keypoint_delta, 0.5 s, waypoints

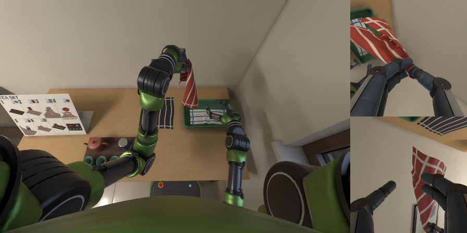R 203 607 404, -52 25 81, -81 15 -57, 44, tips 0 -31 146, 12 30 146, -12 30 147. L 42 387 469, 44 63 64, 4 -72 69, 0, tips 0 3 144, 12 -2 145, -12 -4 148. Base. Camera 1655, 0 87 48, 100 0 0

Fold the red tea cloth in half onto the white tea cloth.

R493535485494490498499475505t500500500i500500500m500500500 L505495501498503499497503499t500472480i500521487m500527484 B500500500
